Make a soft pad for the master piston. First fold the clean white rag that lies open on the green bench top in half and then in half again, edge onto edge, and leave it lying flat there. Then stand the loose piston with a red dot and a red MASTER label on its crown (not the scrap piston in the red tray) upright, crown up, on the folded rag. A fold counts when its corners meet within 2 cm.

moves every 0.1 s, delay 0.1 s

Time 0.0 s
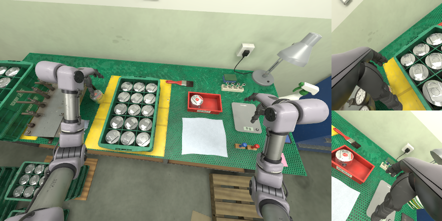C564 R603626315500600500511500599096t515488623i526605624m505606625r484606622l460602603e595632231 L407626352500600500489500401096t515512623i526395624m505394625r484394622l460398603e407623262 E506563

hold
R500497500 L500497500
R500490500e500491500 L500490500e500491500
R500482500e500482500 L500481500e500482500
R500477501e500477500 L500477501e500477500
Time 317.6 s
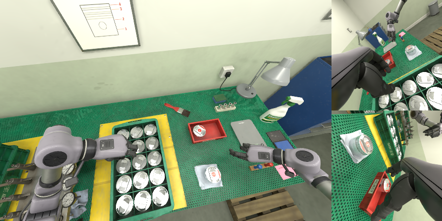C558 R602660289490582557402500482096t515488623i526605625m505606625r489540566l473538559e639591196 L463620274517598505405518474028t515474625i522431625m505432625r489460566l473462559e396632225 E500558

hold
hold
B503503503
B511512513
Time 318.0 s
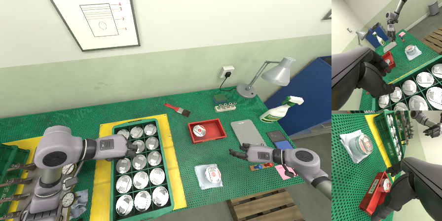C558 R602660289490582557402500482096t515488623i526605625m505606625r489540566l473538559e639591196 L463620274517598505405518474028t515474625i522431625m505432625r489460566l473462559e396632225 E500558

B521524526
B530535538
B534541543
B533540542
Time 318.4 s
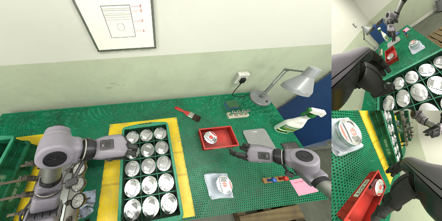C558 R602660289490582557402500482096t515488623i526605625m505606625r489540566l473538559e641591192 L463620274517598505405517474028t515474625i522431625m505432625r489460566l473462559e399632224 E500558

B528533535
B520523525
hold
hold
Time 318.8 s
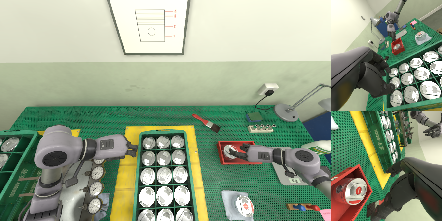C558 R601660289490582557402500482096t515488623i526605625m505606625r489540566l473538559e640591195 L463620274517598505405517474028t515474625i522431625m505432625r489460566l473462559e397632224 E500558

hold
hold
hold
hold
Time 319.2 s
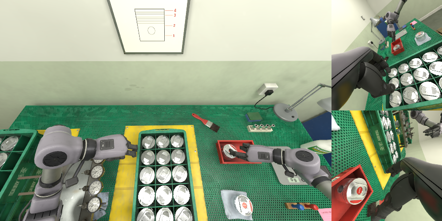C558 R602660289490582557402500482096t515488623i526605625m505606625r489540566l473538559e639591196 L463620274517598505405518474028t515474625i522431625m505432625r489460566l473462559e396632225 E500558

hold
hold
hold
hold
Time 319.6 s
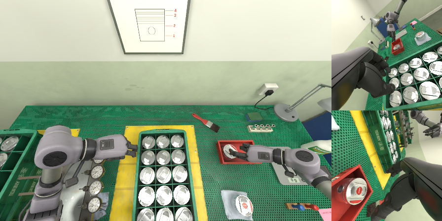C558 R602660289490582557402500482096t515488623i526605625m505606625r489540566l473538559e639591196 L463620274517598505405517474028t515474625i522431625m505432625r489460566l473462559e396632225 E500558

hold
R499499502501501500500t500503501i500496501m500497500
R498499504502502500500t500507501i499493501m500493500
R498499505502504500500t500510501i499491500m500490500
R498498506503505500500t500506501i499493499m500489500
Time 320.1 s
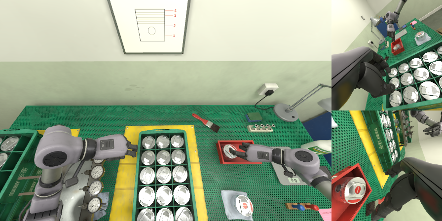C558 R601660290491581558401500484091t515493624i525597627m505602625r489540566l473538559e639591196 L463620274517598505405517474028t515474625i522431625m505432625r489460566l473462559e396632225 E500558

R497497508504506501500t499505500m500495500
R496497509504506501500t499504500i500501499m500496500
R495498510504507502500i500500499
R496498510505508503500t500502500i500498500m500498500
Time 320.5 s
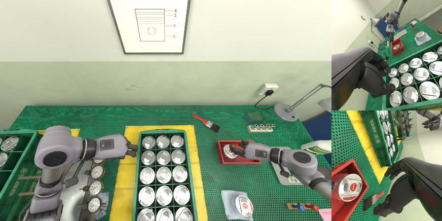C558 R600659293495578563400500493078t515500625i525593625m505594625r489540566l473538559e639591195 L463620274517598505405517474028t515474625i522431625m505432625r489460566l473462559e396632225 E500558

R496498509505509504500t501509501i500494501m500494500r500500498l500500498
R496498508505509504500t500501500i500500501m500499500r500500501l500500501
R496498509505510505500i500502500m500501500r500500501l500500501
R496499509505511505500t500496499r500500501l500500501
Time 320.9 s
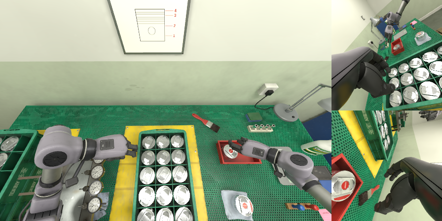C558 R599657297500573568400494505070t515505625i524590626m505590625r489540566l473538559e637595193 L463620274517598505405517474028t515474625i522431625m505432625r489460566l473462559e396632225 E500558

R496499510505512506500
R496499509505512508500
R495499509506513509500
R495499509506513509500
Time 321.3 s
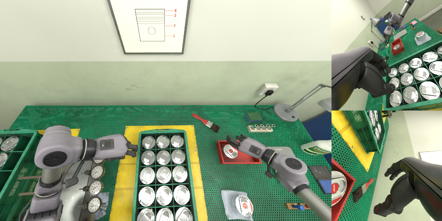C558 R597657301504569573404483522076t515501624i525592626m505592625r489540566l473538560e634603189 L463620274517598505405517474028t515474625i522431625m505432625r489460566l473462559e396632225 E500558

R496499509505514510500
R496499509505515511500
R496500510505515512500
R495501510505515512500
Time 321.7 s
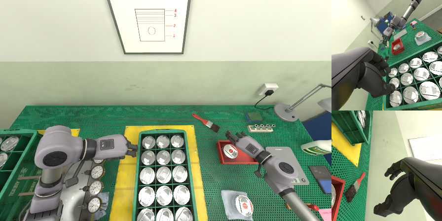C558 R596656305510564576414467539076t515501624i525592626m505592625r489540566l473538560e626614185 L463620274517598505405517474028t515474625i522431625m505432625r489460566l473462559e396632225 E500558

R496501510504515512500
R496500509503515512500
R496500509503515513500
R496501509503514513500
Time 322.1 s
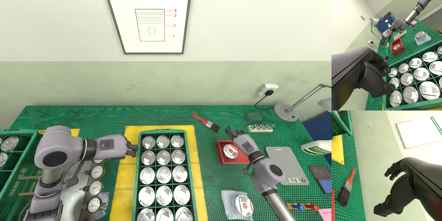C558 R594656309515563576432451554076t515501624i525592626m505592625r489540566l473538560e615627182 L463620274517598505405517474028t515474625i522431625m505432625r489460566l473462559e396632225 E500558

R496502510503514513500
R496502510502514512500
R495502510501513512500
R496502510501513512500
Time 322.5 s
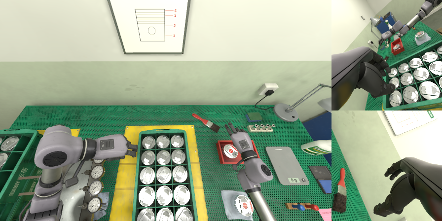C558 R593657313519563575454438564076t515501624i525592626m505592625r489540566l473538560e601637183 L463620274517598505405517474028t515474625i522431625m505432625r489460566l473462559e396632225 E500558

R496502510500512511500
R496502510500512511500
R497503510499512511500
R497504511499511511500
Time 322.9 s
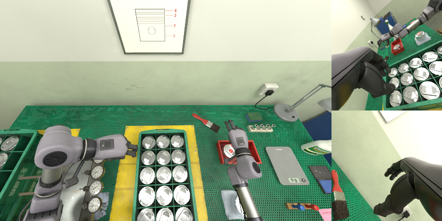C558 R592659318521567572477432570076t515501624i525592626m505592625r489540566l473538560e589644186 L463620274517598505405517474028t515474625i522431625m505432625r489460566l473462559e396632225 E500558

R496505510498510510500
R496504510498509509500
R496504510498509509500
R497505510497509509500
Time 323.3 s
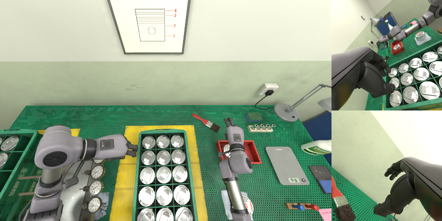C558 R590661322520571567498432573076t515501624i525592626m505592625r489540566l473538560e578649191 L463620274517598505405517474028t515474625i522431625m505432625r489460566l473462559e396632225 E500558

R497506510497508509500
R497506510496508508500
R497506510496508508500
R497506510496507507500
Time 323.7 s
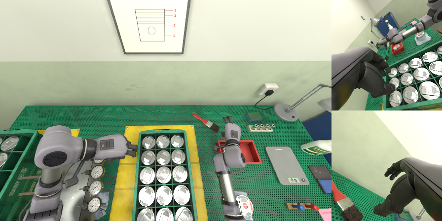C558 R589663326519577561515437576076t515501624i525592626m505592625r489540566l473538560e570651198 L463620274517598505405517474028t515474625i522431625m505432625r489460566l473462559e396632225 E500558

R497507510495507507500
R497507511495507507500
R497507511495506507500
R497508510494506506500
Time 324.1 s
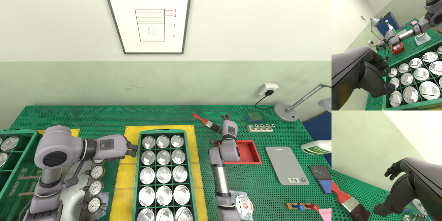C558 R587667330516583554529444578076t515501624i525592626m505592625r489540566l473538560e564652205 L463620274517598505405517474028t515474625i522431625m505432625r489460566l473462559e396632225 E500558

R497508510494505506500
R497508511494505506500
R497509511493505505500
R497509511493505505500
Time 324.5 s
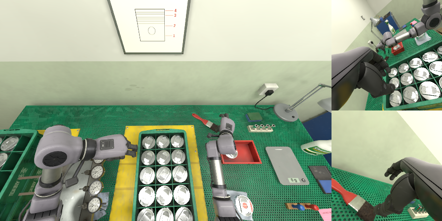C558 R586670334512588545540454579076t515501624i525592626m505592625r489540566l473538560e561651212 L463620274517598505405517474028t515474625i522431625m505432625r489460566l473462559e396632225 E500558

R497509511492505505500
R497509510492505505500
R497509510492505504500
R497510511491505504500
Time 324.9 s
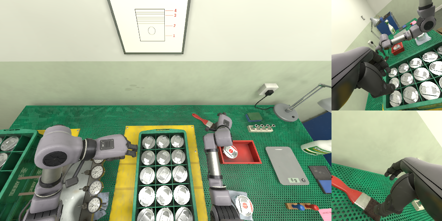C558 R584675338508594534548466581076t515501624i525592626m505592625r489540566l473538560e558650221 L463620274517598505405517474028t515474625i522431625m505432625r489460566l473462559e396632225 E500558

R497510511491504504500
R497510512490504504500
R497510511490504504500
R497510511489504503500
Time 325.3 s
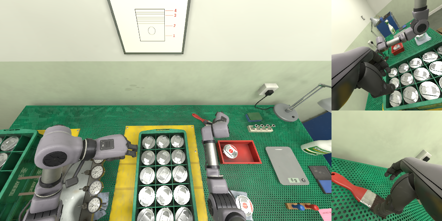C558 R583679342504598521555480581076t515501624i525592626m505592625r489540566l473538560e556647231 L463620274517598505405517474028t515474625i522431625m505432625r489460566l473462559e396632225 E500558

R498510511489503503500
R498508510489503503500
R499507508491503502500
R498506506493502501500
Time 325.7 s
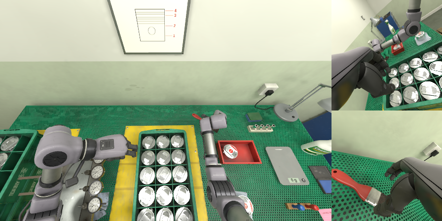C558 R582683346500600505560496580076t515501624i525592626m505592625r489540566l473538560e556642242 L463620274517598505405518474028t515474625i522431625m505432625r489460566l473462559e396632225 E500558

R499503503496501500500
hold
R500500500
hold
R500501500
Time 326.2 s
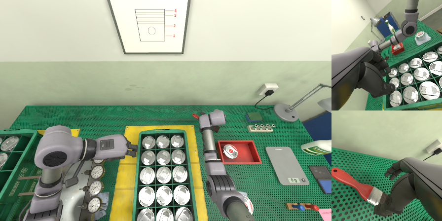C558 R581684347500600500561500580076t515501624i525592626m505592625r489540566l473538560e555639246 L463620274517598505405517474028t515474625i522431625m505432625r489460566l473462559e396632225 E500558

R501505500
R501511499
R502518499
R502523499
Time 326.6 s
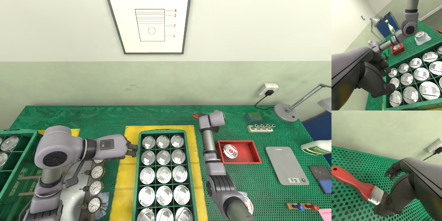C558 R582687347500600500561500579076t515501624i525592626m505592625r489540566l473538560e555639246 L463620274517598505405518474028t515474625i522431625m505432625r489460566l473462559e396632225 E500558

R502524499
R501522499
R500517500
R500513500
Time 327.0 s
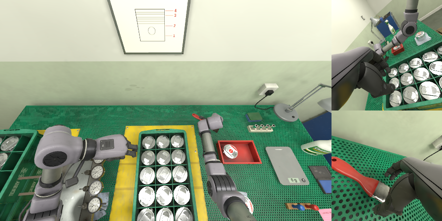C558 R582697346500600500561500579076t515501624i525592626m505592625r489540566l473538560e556639246 L463620274517598505405517474028t515474625i522431625m505432625r489460566l473462559e396632225 E500558

R500508500
R500504500
hold
hold
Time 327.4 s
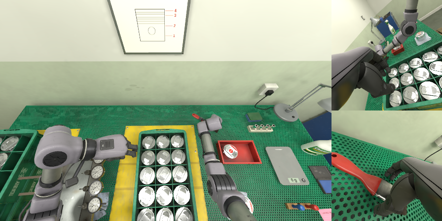C558 R582700346500600500561500579076t515501624i525592626m505592625r489540566l473538560e556639247 L463620274517598505405517474028t515474625i522431625m505432625r489460566l473462559e396632225 E500558

hold
R500500500t500505500i500497500m500497500
Rt500508500i499494500m500493500
Rt500511500i499491500m500490500
Rt500512500i499489500m500489500
Rt500512500i499489500m500489500
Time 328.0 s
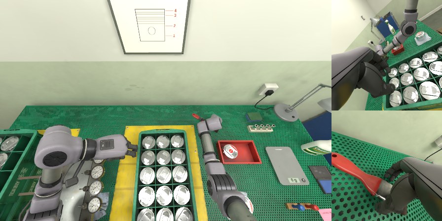C558 R582700346500600500561500580063t515508624i524587626m505586625r489540566l473538560e556639247 L463620274517598505405518474028t515474625i522431625m505432625r489460566l473462559e396632225 E500558

Rt500510500i499489500m500489500
Rt500501500m500496500
Rt500504500i500499500m500499499r500500499l500500499
Rt501511498i500498499m500497498r500500497l500500497
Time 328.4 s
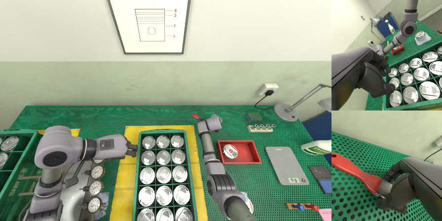C558 R582700347500600500561500580047t515514625i523577626m505577626r489540566l473538560e556639247 L463620274517598505405518474028t515474625i522431625m505432625r489460566l473462559e396632225 E500558

Rt501516498i500497499m500496498
Rt501514498i500495499m500494499r500500497
Rt501514498i499491499m500491499r500500497l500500498
Rl500500498
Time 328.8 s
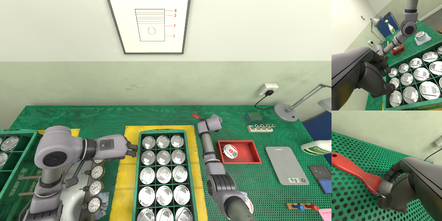C558 R582700346500600500561500580046t515517624i523578625m505578625r489540563l473538557e556639247 L463620274517598505405517474028t515474625i522431625m505432625r489460566l473462559e396632225 E500558

Rm500491498r500500497l500500498
Ri499492499r500500497l500500498
R500496500500499500500
R500489500500497500500r500501497l500501498
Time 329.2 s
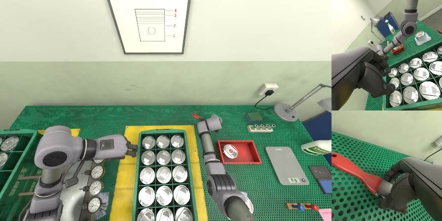C558 R582700346500600500561500580046t515516624i523577625m505577625r489540559l473538554e556639247 L463620274517598505405517474028t515474625i522431625m505432625r489460566l473462559e396632225 E500558

R500487499500495500500
R499490497500492500500
R497494495500489501500m500493498r500501499l500501498
R497497493500486501500
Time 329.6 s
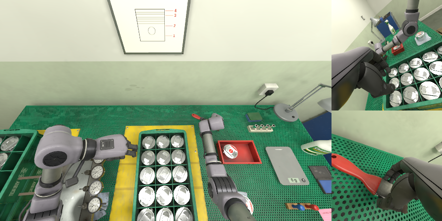C558 R582695346500600500553500585046t515516624i523577625m505577625r488541557l473539552e557640245 L463620274517598505405518474028t515474625i522431625m505432625r489460566l473462559e396632225 E500558

R497498493500486500500
R497499493500486500500
R496499494500486500500
R497501494500485500500
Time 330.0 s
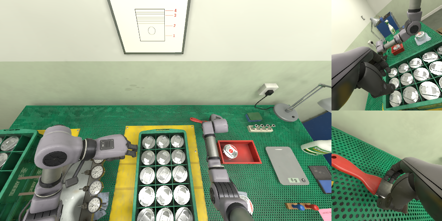C558 R580695343500600500535500594046t515516624i523577625m505577625r488542556l472539551e559643240 L463620274517598505405518474028t515474625i522431625m505432625r489460566l473462559e396632225 E500558

R497502494500486500500
R497502493500486500500
R497502494500487501500
R498502495500488501500
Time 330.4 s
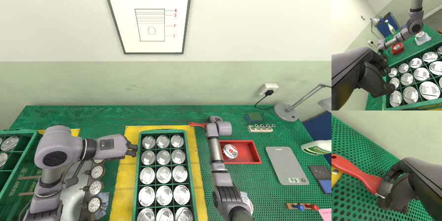C558 R579695340501600500515500599046t515516624i523577625m505577625r488542556l472539551e561644237 L463620274517598505405518474028t515474625i522431625m505432625r489460566l473462559e396632225 E500558

R499501496500490500500
R499501497500494500500
R499500499500497500500
hold
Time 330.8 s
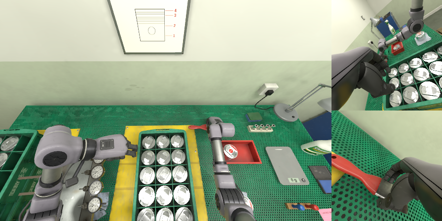C558 R578696338500600500502500600046t515516624i523577625m505577625r488542556l472539551e564645235 L463620274517598505405518474028t515474625i522431625m505432625r489460566l473462559e396632225 E500558

hold
R500500500
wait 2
R500503500
R500506500
R500507500
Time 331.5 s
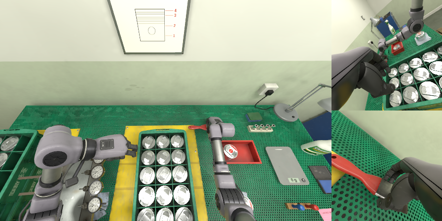C558 R578696338500600500502500600046t515516624i523577625m505577625r488542556l472539551e564645235 L463620274517598505405518474028t515474625i522431625m505432625r489460566l473462559e396632225 E500558

R500507500
R500505500
R500503500
hold
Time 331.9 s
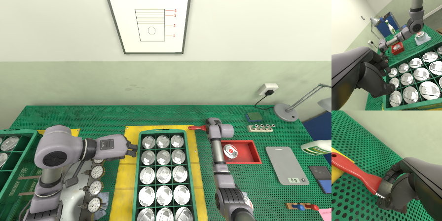C558 R578699338500600500502500600046t515516624i523577625m505577625r488542556l472539551e564645235 L463620274517598505405517474028t515474625i522431625m505432625r489460566l473462559e396632225 E500558

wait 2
Rt500508499i500496499m500496499
Rt501500500i500499500m500499500
Rt500499500i500501500m500501500
hold
Rt499500500i500501500m500501500
Rt500499500i500502500m500501500
Rt500495500i501505500m500505500
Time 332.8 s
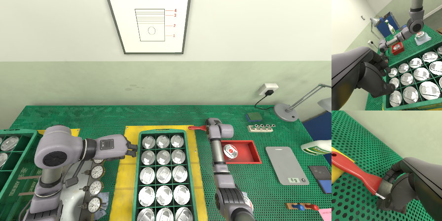C558 R578700338500600500502500600050t515514624i523578625m505579625r488542556l472539551e564645235 L463620274517598505405517474028t515474625i522431625m505432625r489460566l473462559e396632225 E500558

Rt500492500i501508500m500508500r500499505l500499504
Rt500491500i501509500m500509500r500498506l500498506
Rt500494500r500498507l500499507
Rr500499505l500499505
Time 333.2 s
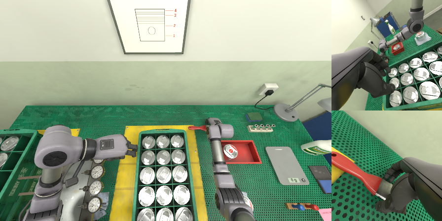C558 R578700338500600500502499600064t515507625i524586625m505586625r489541560l473538554e564645235 L463620274517598505405518474028t515474625i522431625m505432625r489460566l473462559e396632225 E500558

Rr500500504
hold
hold
R500492500
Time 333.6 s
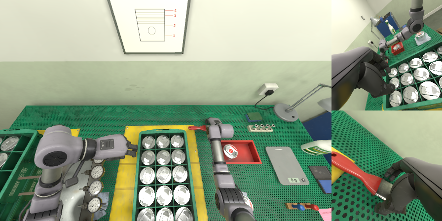C558 R578700338500600500502500600070t515504624i524589625m505589625r489540565l473537559e564645235 L463620274517598505405517474028t515474625i522431625m505432625r489460566l473462559e396632225 E500558

R500482500
R502472499
R504466497
R509461493503499500500
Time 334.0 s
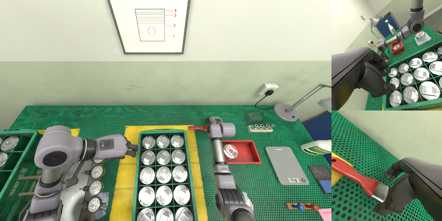C558 R579693338500600501502499600070t515504624i524589625m505589625r489540566l473537559e564645234 L463620274517598505405518474028t515474625i522431625m505432625r489460566l473462559e396632225 E500558

R514460489505499500500
R518461485506500500500
R519461485507500501500
R519462485507500501500
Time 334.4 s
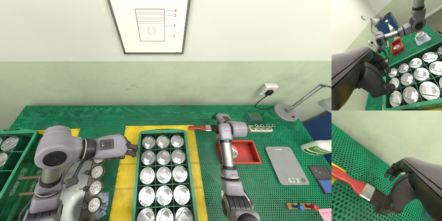C558 R584676334501600507501493600070t515504624i524589625m505589625r489540566l473537559e571646229 L463620274517598505405518474028t515474625i522431625m505432625r489460566l473462559e396632225 E500558

R519462485507500500500
R519461485506500500500
R519462485506500500500
R517464487506500500500
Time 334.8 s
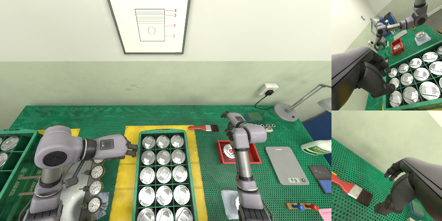C558 R592660328501598517502483598070t515504624i524589625m505589625r489540566l473537559e585645220 L463620274517598505405518474028t515474625i522431625m505432625r489460566l473462559e396632225 E500558

R514471489505500500500
R510479492504500501500
R507486495
R504493497501500500500
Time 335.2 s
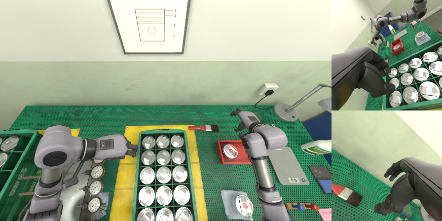C558 R598647324501597525502475597070t515504624i524589625m505589625r489540566l473537559e601639214 L463620274517598505405518474028t515474625i522431625m505432625r489460566l473462559e396632225 E500558

hold
hold
hold
hold
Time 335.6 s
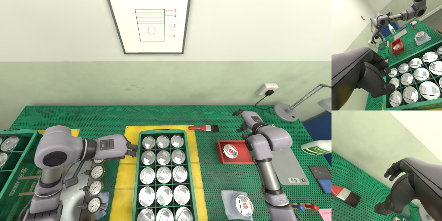C558 R599645323501597526502474597070t515504624i524589625m505589625r489540566l473537559e604637212 L463620274517598505405517474028t515474625i522431625m505432625r489460566l473462559e396632225 E500558

hold
hold
hold
hold
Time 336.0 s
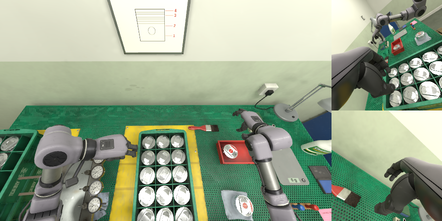C558 R599646323501597526502474597070t515504624i524589625m505589625r489540566l473537559e604637212 L463620274517598505405517474028t515474625i522431625m505432625r489460566l473462559e396632225 E500558

hold
hold
hold
hold
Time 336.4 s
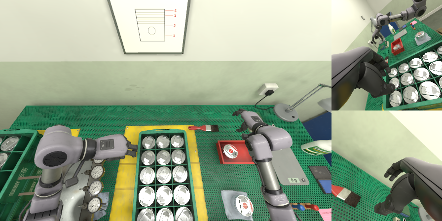C558 R599646323501597526502474597070t515504624i524589625m505589625r489540566l473537559e604637212 L463620274517598505405518474028t515474625i522431625m505432625r489460566l473462559e396632225 E500558

done
